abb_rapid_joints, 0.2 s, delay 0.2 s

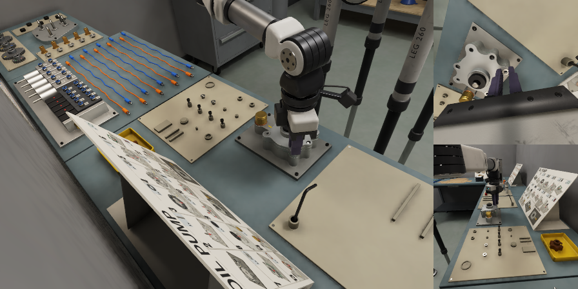R joints 30 97 -92 121 -85 85 -60, 602 208 63, 0 0 -100, 50 87 0, 13. Torso joints 582. Base. Camera 923 521 527, -28 -65 -71, -85 51 -13
MoveAbsJ [30.4,96.6,-92.1,120.7,-85.3,84.8,-60.2], vmax, fine, tool0;
g_MoveTo 13.5;
Set_torso [581.6];
Set_base [0.0,0.0,0.0];

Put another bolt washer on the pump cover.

MoveAbsJ [30.4,96.9,-91.7,120.7,-84.8,85.0,-60.1], vmax, fine, tool0;
g_MoveTo 28.5;
